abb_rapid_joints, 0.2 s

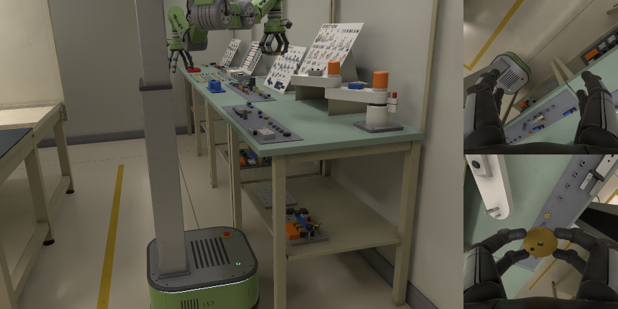R joints -47 0 76 38 117 152 -48, 395 145 1059, -1 -1 -100, -84 -54 1, 38, tips 19 -27 131, 18 27 130, -18 26 130, -18 -26 130. L joints 100 -27 66 78 110 160 -124, 22 539 992, 0 0 -100, 68 73 0, 126, tips 18 74 147, 18 -74 147, -18 -74 147, -18 74 147. Torso joints 810. Base. Camera -138 -1568 1196, 18 94 -30, 98 -20 -4
T_ROB_R: MoveAbsJ [-47.3,0.2,75.7,37.7,117.0,151.7,-48.3], vmax, fine, tool0;
T_ROB_R: g_MoveTo 37.9;
T_ROB_R: Set_thumb [18.5,-27.2,130.9];
T_ROB_R: Set_index [18.4,26.7,130.2];
T_ROB_R: Set_middle [-18.4,25.8,130.0];
T_ROB_R: Set_ring [-18.4,-26.0,130.2];
T_ROB_L: MoveAbsJ [100.0,-27.1,66.2,77.8,109.8,159.9,-123.6], vmax, fine, tool0;
T_ROB_L: g_MoveTo 126.1;
T_ROB_L: Set_thumb [18.4,74.0,146.6];
T_ROB_L: Set_index [18.4,-74.1,146.5];
T_ROB_L: Set_middle [-18.4,-74.1,146.5];
T_ROB_L: Set_ring [-18.4,74.0,146.6];
Set_torso [810.0];
Set_base [0.0,0.0,0.0];

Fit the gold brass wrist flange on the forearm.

T_ROB_R: MoveAbsJ [-45.1,7.9,72.9,29.6,123.3,143.8,-65.5], vmax, fine, tool0;
T_ROB_R: g_MoveTo 23.3;
T_ROB_R: Set_thumb [18.4,-19.5,127.7];
T_ROB_R: Set_index [18.4,14.7,125.6];
T_ROB_R: Set_middle [-18.4,14.9,125.5];
T_ROB_R: Set_ring [-18.4,-15.0,126.0];
T_ROB_L: MoveAbsJ [100.0,-26.6,64.8,78.6,109.8,159.8,-123.6], vmax, fine, tool0;
Set_torso [812.8];
Set_base [0.1,0.1,0.0];
